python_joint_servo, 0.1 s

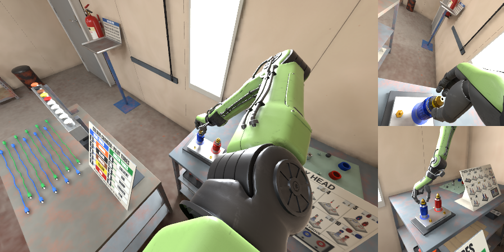R joints -59 97 101 -26 119, 363 -511 987, -2 1 -100, 90 -44 -2, 33, tips 15 23 124, 24 71 126, 6 71 126, -10 40 66. Torso joints 890. Base. Head -52 50. Camera 99 -61 1641, 39 -51 -77, -79 -61 0
arm.servo_j([-1.024, 1.690, 1.762, -0.448, 2.072])
arm.gripper.move(0.033)
arm.move_thumb(0.015, 0.023, 0.124)
arm.move_index(0.024, 0.071, 0.126)
arm.move_middle(0.006, 0.071, 0.126)
arm.move_ring(-0.010, 0.040, 0.066)
torso.move(0.890)
base.move(0.000, 0.000, 0.000)
head.move(-0.909, 0.873)

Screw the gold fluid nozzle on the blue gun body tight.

arm.servo_j([-0.951, 1.597, 1.729, -0.336, 1.856])
arm.gripper.move(0.032)
torso.move(0.889)
